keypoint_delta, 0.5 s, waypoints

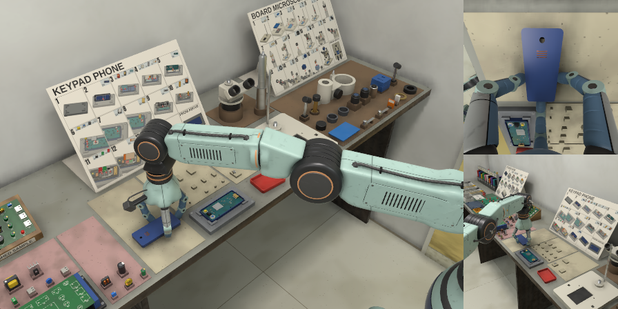R -165 848 790, 0 100 0, -23 0 97, 56, tips 0 -35 147, 32 19 147, -31 18 147. Camera 866, 0 63 78, 100 0 0

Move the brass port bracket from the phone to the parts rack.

R500500500504500481496499519t500489500i507504500m491506500
